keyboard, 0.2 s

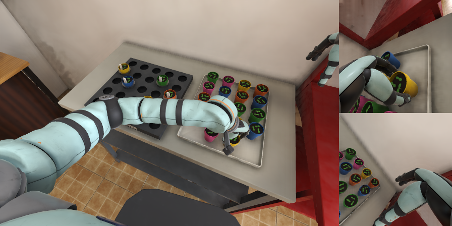R 358 262 317, 0 100 0, 26 0 97, 81, tips 13 -10 103, 18 89 104, 3 89 105. L 205 494 243, 0 100 0, -94 0 -34, 46, tips 13 -9 104, 18 -67 105, 3 -67 105. Base. Head 15 50. Camera 550, -2 81 58, 100 2 0

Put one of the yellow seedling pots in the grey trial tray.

L> x16 thumb 1 -6 -1 index -1 4 0 middle 0 3 0
